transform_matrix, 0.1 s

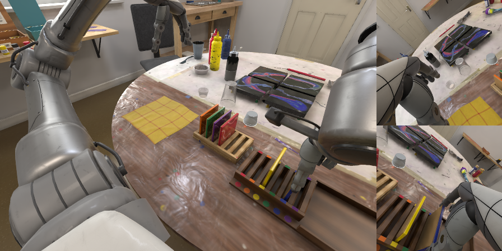R 438 64 104, 0 0 -100, 100 5 0, 58, tips 10 1 135, 17 102 137, 7 48 68, -11 47 60. L 445 507 263, 0 0 -100, -100 0 0, 104, tips 9 10 133, 25 -112 135, 7 -113 135, -11 -113 131. Base. Head 48 40. Camera 110 66 414, 51 56 -65, 74 -67 0
right matrix: -0.048 0.999 0.000 0.438 0.999 0.048 0.001 0.064 0.001 0.000 -1.000 0.104; gripper: 0.058; thumb: 0.010 0.001 0.135; index: 0.017 0.102 0.137; middle: 0.007 0.048 0.068; ring: -0.011 0.047 0.060
left matrix: 0.000 -1.000 -0.002 0.445 -1.000 0.000 -0.002 0.507 0.002 0.002 -1.000 0.263; gripper: 0.104; thumb: 0.009 0.010 0.133; index: 0.025 -0.112 0.135; middle: 0.007 -0.113 0.135; ring: -0.011 -0.113 0.131
base: 0.000 0.000 0.000
head: 0.839 0.706

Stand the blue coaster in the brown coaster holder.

right matrix: -0.048 0.999 0.001 0.437 0.999 0.048 0.001 0.063 0.001 0.001 -1.000 0.099; gripper: 0.043; thumb: 0.009 0.017 0.135; index: 0.017 0.089 0.139; ring: -0.011 0.046 0.061
left matrix: 0.000 -1.000 -0.002 0.444 -1.000 0.000 -0.002 0.507 0.002 0.002 -1.000 0.263
